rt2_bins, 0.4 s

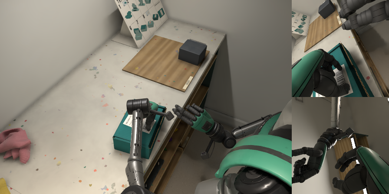R 406 -65 174, 99 1 13, -10 66 74, 20, tips 15 29 124, 24 64 125, 7 64 125, -10 40 66, -22 39 59. L 483 -2 86, 0 0 -100, -40 92 0, 22, tips 16 -22 125, 15 -73 126, 7 -43 74, -9 -40 66, -21 -39 59. Base. Camera 43 536 906, 47 -54 -70, -74 -68 2

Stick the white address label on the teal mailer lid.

0 128 128 128 128 128 128 202 128 128 128 128 128 128 128 128 128 128 128 128 128 128 128 128 128 139 128 128 128 203 127 127 128 128 129 128 128 128 128 128 128 128 128 128 128 128 128 128
